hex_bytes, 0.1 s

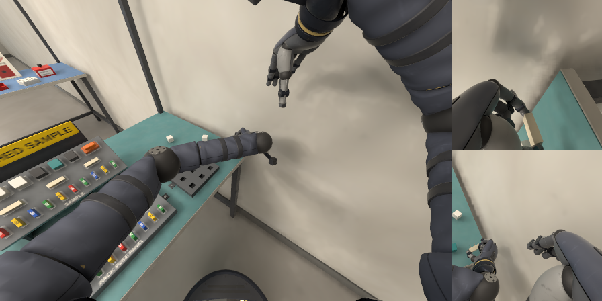R 124 156 363, 0 100 0, 0 0 100, 96, tips 15 -12 123, 21 106 124, 4 106 125, -13 107 122, -28 104 102. L 47 486 516, -63 73 28, -40 0 -91, 27, tips 14 -17 124, 15 -73 125, 6 -45 64, -10 -41 58, -22 -41 52. Base. Head 0 45. Camera 554, 0 71 71, 100 0 0

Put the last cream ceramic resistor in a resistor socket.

8008008008008008000008008008008008008008008008008008008008008008007B68857F680E873817E047FF7EA7FB8028147FA8008008007FB7F47F2800800800800800800800800
